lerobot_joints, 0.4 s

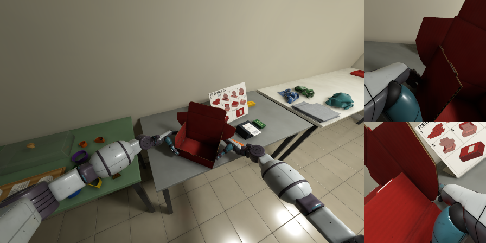R joints 25 42 -24 85 113 -42 0, 653 -219 824, -9 92 -38, 99 6 -8, 119, tips 13 -18 149, 31 159 131, 6 161 132. L joints 50 41 -60 93 78 -25 36, 682 18 835, -15 -79 -60, -99 15 4, 119, tips 21 22 147, 29 -141 148, 6 -139 150. Torso joints 532. Base. Head 0 42. Camera 158 0 1516, 74 0 -67, 0 -100 0
{"right_j1.pos": 25.4, "right_j2.pos": 42.1, "right_j3.pos": -23.8, "right_j4.pos": 85.5, "right_j5.pos": 112.5, "right_j6.pos": -41.6, "right_j7.pos": -0.2, "right_grip.pos": 100, "right_thumb_x.pos": 13.5, "right_thumb_y.pos": -18.0, "right_thumb_z.pos": 149.0, "right_index_x.pos": 30.9, "right_index_y.pos": 159.4, "right_index_z.pos": 130.9, "right_middle_x.pos": 6.0, "right_middle_y.pos": 160.7, "right_middle_z.pos": 131.5, "left_j1.pos": 49.9, "left_j2.pos": 40.9, "left_j3.pos": -59.6, "left_j4.pos": 92.7, "left_j5.pos": 77.6, "left_j6.pos": -25.3, "left_j7.pos": 36.4, "left_grip.pos": 100, "left_thumb_x.pos": 21.3, "left_thumb_y.pos": 22.2, "left_thumb_z.pos": 147.3, "left_index_x.pos": 28.9, "left_index_y.pos": -140.7, "left_index_z.pos": 147.7, "left_middle_x.pos": 5.8, "left_middle_y.pos": -139.1, "left_middle_z.pos": 149.8, "t1.pos": 532.4, "forward.pos": 0.0, "left.pos": 0.0, "turn_left.pos": 0.0, "pan.pos": -0.1, "tilt.pos": 42.1}

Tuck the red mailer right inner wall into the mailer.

{"right_j1.pos": 17.9, "right_j2.pos": 45.5, "right_j3.pos": -23.9, "right_j4.pos": 95.8, "right_j5.pos": 101.9, "right_j6.pos": -17.6, "right_j7.pos": 11.9, "right_grip.pos": 100, "right_thumb_x.pos": 17.2, "right_thumb_y.pos": -10.2, "right_thumb_z.pos": 152.2, "right_index_x.pos": 31.0, "right_index_y.pos": 159.3, "right_index_z.pos": 130.9, "right_middle_x.pos": 6.0, "right_middle_y.pos": 160.7, "right_middle_z.pos": 131.5, "left_j1.pos": 50.1, "left_j2.pos": 40.7, "left_j3.pos": -59.9, "left_j4.pos": 92.5, "left_j5.pos": 79.1, "left_j6.pos": -25.6, "left_j7.pos": 34.7, "left_grip.pos": 100, "left_thumb_x.pos": 21.8, "left_thumb_y.pos": 21.6, "left_thumb_z.pos": 147.4, "left_index_x.pos": 32.0, "left_index_y.pos": -131.9, "left_index_z.pos": 150.8, "left_middle_x.pos": 5.9, "left_middle_y.pos": -139.2, "left_middle_z.pos": 149.7, "t1.pos": 532.4, "forward.pos": 0.1, "left.pos": 0.0, "turn_left.pos": 0.0, "pan.pos": -0.1, "tilt.pos": 42.1}
